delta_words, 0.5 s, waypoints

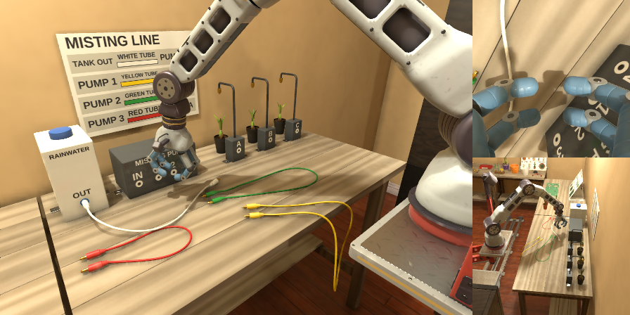R -182 366 680, -14 99 6, -95 -15 26, 23, tips 18 -20 131, 18 20 130, -18 20 130, -18 -20 130. Base. Camera 443, -1 42 91, 100 2 0

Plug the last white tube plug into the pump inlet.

R right 82 down 23 away 57 tipnear 7 cw 28 tipright 14t500500500i500500500m500500500r500499500 B500500500
